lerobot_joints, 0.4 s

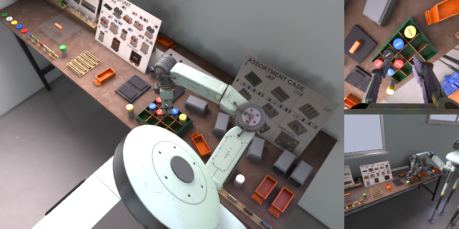R joints 4 113 -82 102 -66 92 145, 522 375 134, 0 0 -100, -70 -72 -1, 56. Torso joints 586. Base. Camera 0 -132 1143, 41 37 -83, 67 -74 0
{"j1.pos": 3.7, "j2.pos": 113.3, "j3.pos": -82.2, "j4.pos": 102.2, "j5.pos": -65.8, "j6.pos": 91.9, "j7.pos": 144.8, "grip.pos": 47, "t1.pos": 586.3, "forward.pos": 0.0, "left.pos": 0.0, "turn_left.pos": 0.0}

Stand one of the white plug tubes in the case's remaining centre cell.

{"j1.pos": 21.5, "j2.pos": 111.5, "j3.pos": -77.8, "j4.pos": 107.6, "j5.pos": -65.8, "j6.pos": 94.3, "j7.pos": 133.5, "grip.pos": 47, "t1.pos": 586.6, "forward.pos": 0.0, "left.pos": 0.1, "turn_left.pos": 0.0}
